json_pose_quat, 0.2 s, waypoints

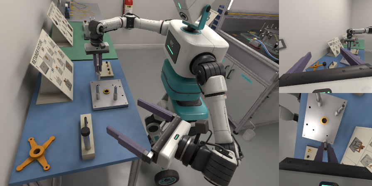R 522 -146 125, 0 0 -100, 96 27 0, 15. L 396 435 344, 73 -68 -7, -68 -73 2, 128. Base. Camera 446 761 709, -17 -75 -64, -99 13 11
{"right": {"position": [0.522, -0.146, 0.125], "rotation": [0.001, 0.604, 0.797, -0.001], "gripper": 0.015}, "left": {"position": [0.396, 0.435, 0.344], "rotation": [0.255, 0.684, -0.260, 0.632], "gripper": 0.128}, "base": [0.000, 0.000, 0.000]}

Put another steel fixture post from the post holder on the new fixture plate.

{"right": {"position": [0.521, -0.129, 0.122], "rotation": [0.001, 0.553, 0.833, -0.001], "gripper": 0.000}, "left": {"rotation": [0.254, 0.684, -0.259, 0.633]}}
